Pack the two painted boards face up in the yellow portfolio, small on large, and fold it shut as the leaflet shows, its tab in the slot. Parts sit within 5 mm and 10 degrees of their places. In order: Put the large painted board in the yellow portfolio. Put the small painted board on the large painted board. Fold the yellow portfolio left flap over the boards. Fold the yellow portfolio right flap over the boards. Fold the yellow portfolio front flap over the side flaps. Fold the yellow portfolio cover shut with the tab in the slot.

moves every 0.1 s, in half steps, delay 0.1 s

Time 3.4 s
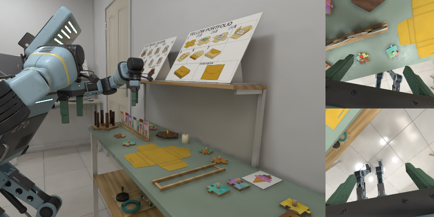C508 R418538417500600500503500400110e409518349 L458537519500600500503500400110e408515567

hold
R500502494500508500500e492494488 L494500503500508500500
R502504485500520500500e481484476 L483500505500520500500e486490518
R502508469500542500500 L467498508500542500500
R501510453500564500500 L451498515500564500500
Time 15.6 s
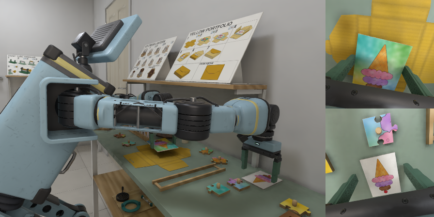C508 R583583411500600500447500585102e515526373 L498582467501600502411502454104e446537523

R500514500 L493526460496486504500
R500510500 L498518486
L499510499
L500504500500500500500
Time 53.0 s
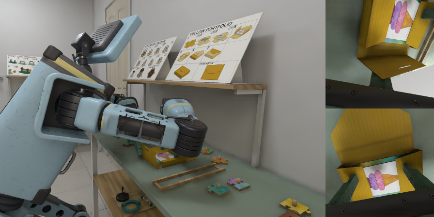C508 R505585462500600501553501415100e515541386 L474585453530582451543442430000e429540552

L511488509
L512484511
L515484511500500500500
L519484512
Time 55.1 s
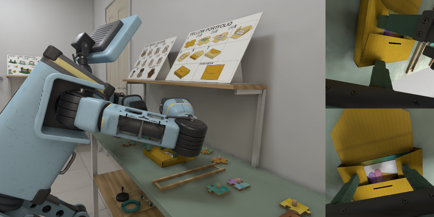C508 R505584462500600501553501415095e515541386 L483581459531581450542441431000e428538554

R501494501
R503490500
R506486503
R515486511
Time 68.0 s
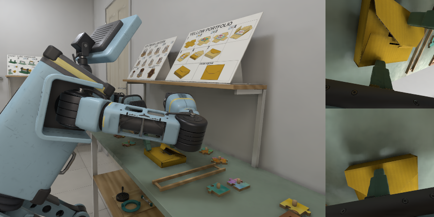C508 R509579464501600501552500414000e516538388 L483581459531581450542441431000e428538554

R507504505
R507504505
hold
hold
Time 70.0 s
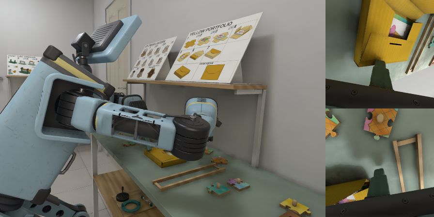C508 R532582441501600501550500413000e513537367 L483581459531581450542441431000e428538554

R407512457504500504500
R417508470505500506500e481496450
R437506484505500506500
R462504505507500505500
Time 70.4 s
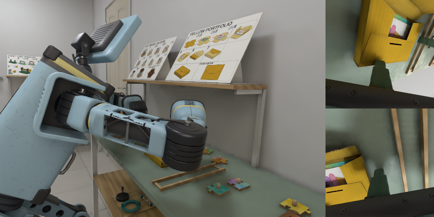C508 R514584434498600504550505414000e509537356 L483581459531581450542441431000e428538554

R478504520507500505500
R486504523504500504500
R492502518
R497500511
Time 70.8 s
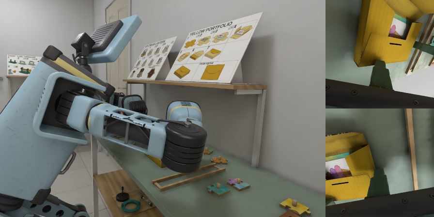C508 R510584438496600508550509414000e509539357 L483581459531581450542441431000e428538554

R498500507
hold
R501500501
R506500492499500499500
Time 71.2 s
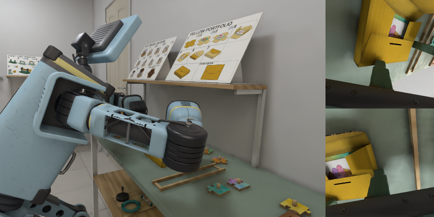C508 R510584439496600508550509414000e510539358 L483581459531581450542441431000e428538554

R515498484496500498500
R532496487494500497500
R550496498494500497500
R569496510492500497500
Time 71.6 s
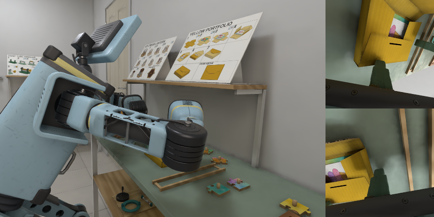C508 R516584437498600504550505414000e510538358 L483581459531581450542441431000e428538554

R585492520492500497500
R590490531494500497500
R584492540
R551492553
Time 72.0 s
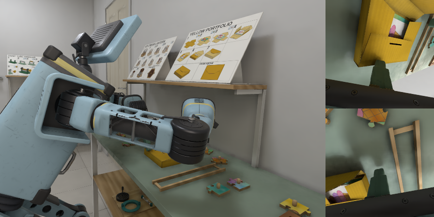C508 R535582442499600500550500413000e514537369 L483581459531581450542441431000e428538554

R515494567
R481492577e511494566
R459492580
R446492581
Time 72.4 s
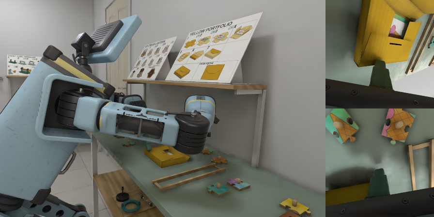C508 R532580458500600500550500413000e516536384 L483581459531581450542441431000e428538554

R442494576
R450496558
R463496539
R481498520
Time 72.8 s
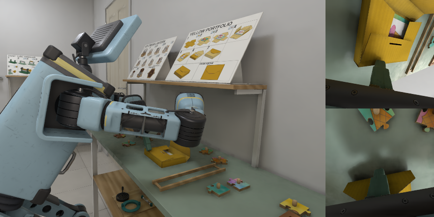C508 R522578471500600500550500413000e516537395 L483581459531581450542441431000e428538554

R494500508
hold
hold
R501500499 L497512500
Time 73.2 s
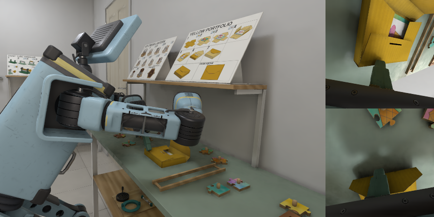C508 R521578472500600500550500413000e516537396 L483581459531581450542441431000e428538554

R502498496 L497506500e504492496
R500496497 L496502498
R499496499 L496498498
R496498498 L496498498
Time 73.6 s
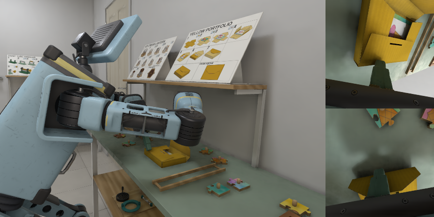C508 R521578471500600500550500413000e516537396 L483581459531581451543442431000e428536553

R493498495
R488498492 L500506500
R483496491 L501512501
R481498488 L501516501
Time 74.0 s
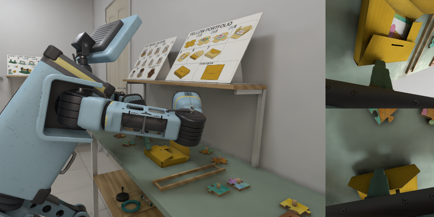C508 R518577470500600500550500413000e516537394 L483581459531581451543442431000e428537553

R479502486 L500518500
R479506486
R478508488
R481510488
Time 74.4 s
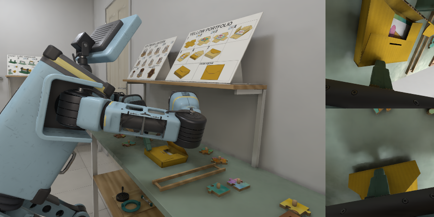C508 R513577467500600500550500413000e516537392 L483581459531581450542441431000e428537554

R482510489
R488510492
R493510495
hold
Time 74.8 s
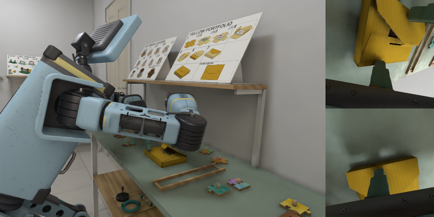C508 R510579465500600500550500413000e516539390 L483581459531581450542441431000e428537554

R500504500
hold
hold
hold
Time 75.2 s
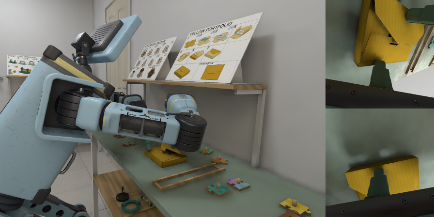C508 R510580465500600500550500413000e516539390 L483581459531581450542441431000e428537554

R501502501
R501504501
hold
R500506500
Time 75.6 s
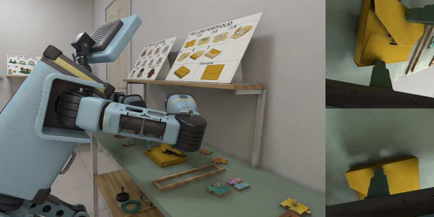C508 R510580465500600500550500413000e516539390 L483581459531581450542441431000e428537554

hold
hold
hold
hold
R504502502
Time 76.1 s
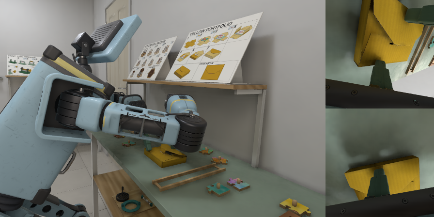C508 R510580465500600500550500413000e516539390 L483581459531581450542441431000e428537554

hold
R500504500
R497506497
R496506498
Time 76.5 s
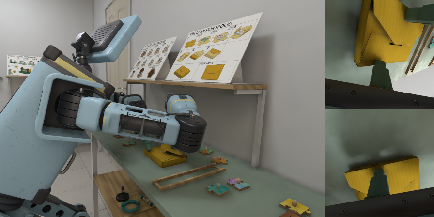C508 R510581465500600500550500413000e516539390 L483581459531581450542441431000e428537554

R497506497
R497506497
hold
R500504500
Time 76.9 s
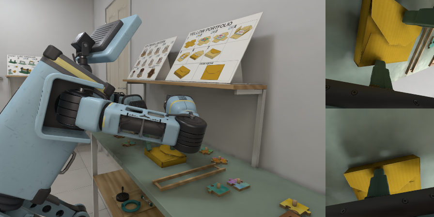C508 R509581465500600500550500413000e516540389 L483581459531581450542441431000e428537554

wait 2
R500492500 L500504500
R500484497500500500514 L499492501
R499484484501500499507 L494482503504500504500
R497492467500500500517 L486476502507500505526
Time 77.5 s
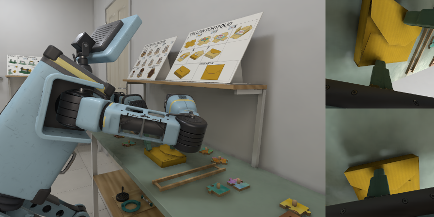C508 R509579464500600500550500413009e516539388 L483580460530582451543443430000e428536553

R494494440 L471470507515502508500
R490488420500500500536 L458466514523500514540
R483476410 L448466517527500518533e515432487
R478466407500500500540 L441468518532500520540
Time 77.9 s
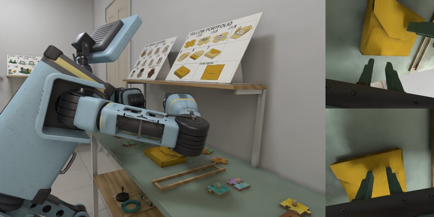C508 R507576448500600501550500413048e514537373 L474572462522591464548458423048e430525552

R473460408499500501500 L438468521533500521530
R470458411499500501540 L438468521533500521540
R469456418499500501528 L441468518532500520527
R470460425499500501520 L445468517529500520519
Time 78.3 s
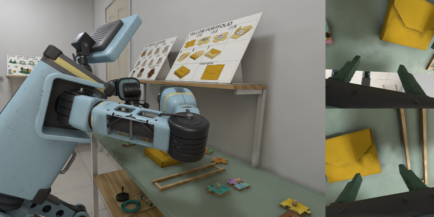C508 R501568431500600501550500413097e509532355 L463566466510598485552482416098e433512547

R477470442 L458474514522500515500
R486480461 L473484511515500511500
R494490481 L487494506
L497498503
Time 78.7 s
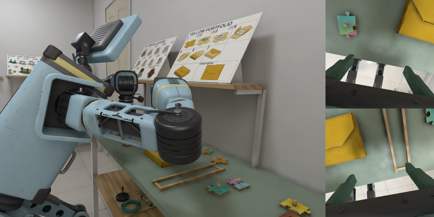C508 R497562420500600500550500413110e504529346 L455561469500600499553499415110e434506544

R500500500
hold
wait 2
R500498500 L499502499
hold
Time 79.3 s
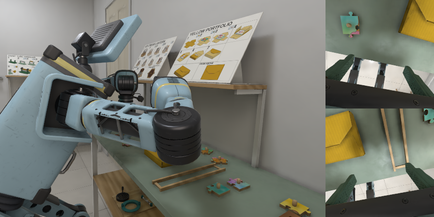C508 R497562420500600500550500413110e504528346 L455561469500600499553499415110e434506544

L499500499
hold
hold
hold
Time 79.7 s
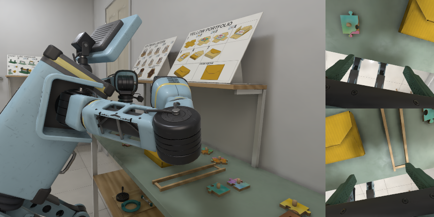C508 R497562420500600500550500413110e504528346 L455561469500600499553499415110e434506544

hold
hold
hold
hold
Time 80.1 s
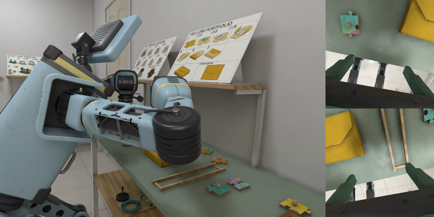C508 R497562420500600500550500413110e504528346 L455561469500600499553499415110e434506544

done
